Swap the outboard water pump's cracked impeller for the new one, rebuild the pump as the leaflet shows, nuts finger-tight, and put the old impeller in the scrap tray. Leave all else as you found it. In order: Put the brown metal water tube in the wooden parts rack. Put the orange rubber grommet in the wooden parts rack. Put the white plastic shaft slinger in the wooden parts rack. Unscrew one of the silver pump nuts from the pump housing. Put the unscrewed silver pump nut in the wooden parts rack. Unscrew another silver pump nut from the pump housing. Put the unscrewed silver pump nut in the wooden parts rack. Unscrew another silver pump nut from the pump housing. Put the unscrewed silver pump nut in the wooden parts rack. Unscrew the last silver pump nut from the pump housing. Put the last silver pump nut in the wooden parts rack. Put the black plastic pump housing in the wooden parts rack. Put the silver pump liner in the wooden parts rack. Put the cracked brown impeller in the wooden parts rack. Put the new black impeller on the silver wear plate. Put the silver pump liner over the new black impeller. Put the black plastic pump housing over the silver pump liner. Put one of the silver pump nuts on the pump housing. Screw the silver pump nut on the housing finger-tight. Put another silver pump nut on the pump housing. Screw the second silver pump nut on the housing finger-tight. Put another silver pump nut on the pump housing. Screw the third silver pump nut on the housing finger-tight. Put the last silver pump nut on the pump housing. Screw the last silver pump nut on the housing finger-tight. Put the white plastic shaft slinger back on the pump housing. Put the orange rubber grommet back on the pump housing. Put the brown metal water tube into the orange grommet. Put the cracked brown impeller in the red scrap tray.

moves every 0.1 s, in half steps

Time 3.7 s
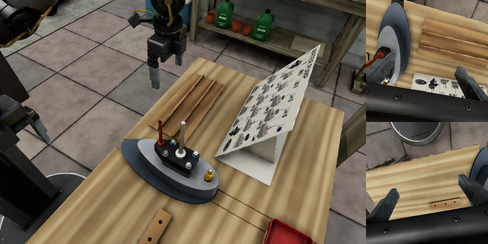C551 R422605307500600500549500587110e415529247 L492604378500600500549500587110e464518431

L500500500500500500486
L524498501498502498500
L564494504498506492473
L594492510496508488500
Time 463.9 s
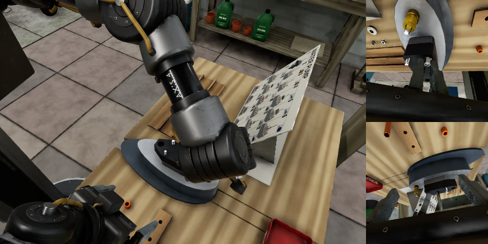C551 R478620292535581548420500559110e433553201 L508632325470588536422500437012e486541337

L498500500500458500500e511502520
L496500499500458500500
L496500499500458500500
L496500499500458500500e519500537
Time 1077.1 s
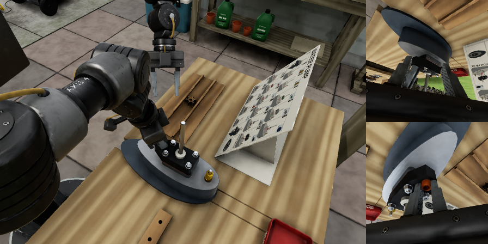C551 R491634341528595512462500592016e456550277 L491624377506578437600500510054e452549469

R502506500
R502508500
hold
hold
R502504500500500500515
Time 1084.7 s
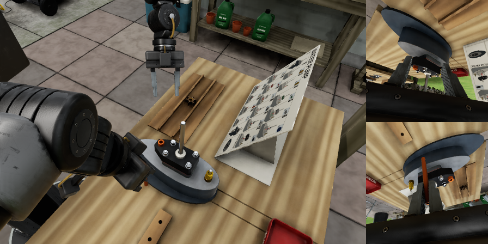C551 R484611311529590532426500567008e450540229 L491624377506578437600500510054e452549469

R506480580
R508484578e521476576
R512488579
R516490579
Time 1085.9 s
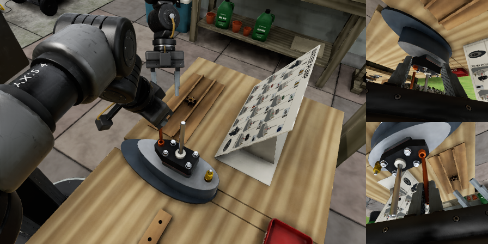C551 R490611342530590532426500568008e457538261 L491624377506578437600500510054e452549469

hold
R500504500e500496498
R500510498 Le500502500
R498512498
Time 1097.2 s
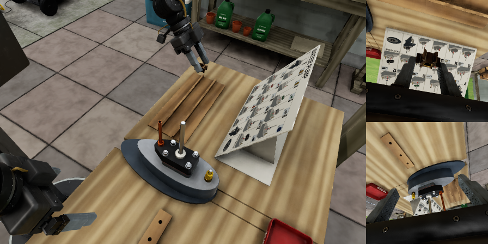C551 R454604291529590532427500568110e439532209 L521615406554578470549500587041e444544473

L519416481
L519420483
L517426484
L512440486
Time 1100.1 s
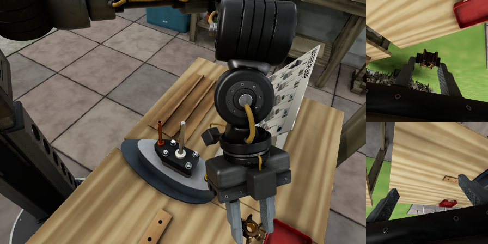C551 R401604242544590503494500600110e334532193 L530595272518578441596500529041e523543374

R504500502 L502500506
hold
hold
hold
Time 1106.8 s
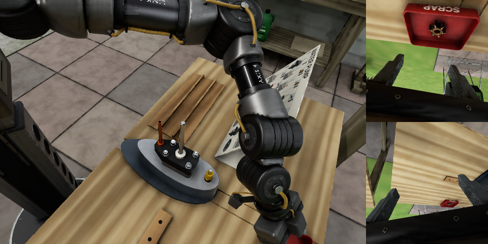C551 R401604242543590502495500600110e333532194 L565635276547578460565500576089e525557363

L451428493501520502520
L450430492501520502500
L447432491501520502500
L441432493501520502500
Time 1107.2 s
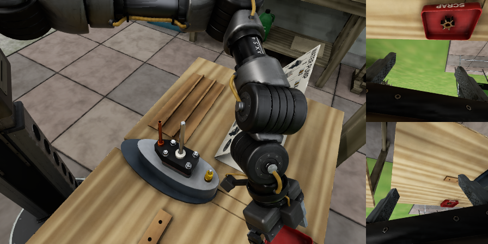C551 R401604242543590502495500600110e333532194 L554621275541579454575500566109e525551368

L438430492500520500500
L440436491500520500500
L447444491500518500500
L456456490498516501500
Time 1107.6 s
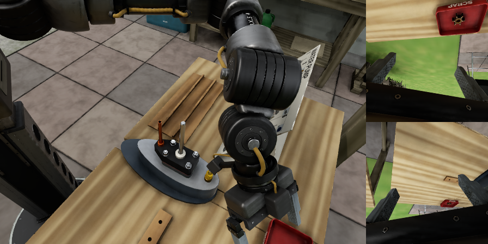C551 R401604242543590502495500600110e333532194 L543608274535579449583499556109e524547370

L464464491498512501500
L479482495500508500500
hold
hold
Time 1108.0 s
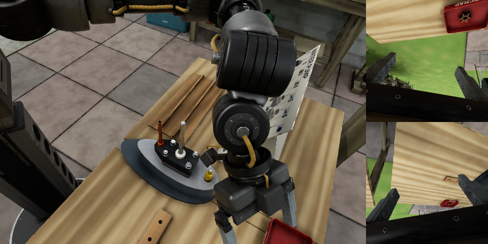C551 R401604242543590502495500600110e333532194 L538603273532578446586500551109e524546371

hold
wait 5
L500498500
hold
hold
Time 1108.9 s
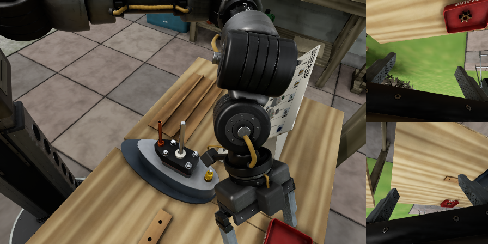C551 R401604242543590502495500600110e333532194 L538603273532578446586500551109e524546370

hold
hold
hold
hold
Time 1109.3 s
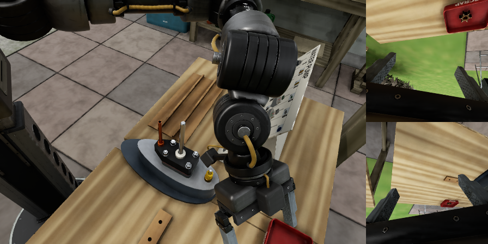C551 R401604242543590502495500600110e333532194 L538603273532578446586500551109e524546370

done
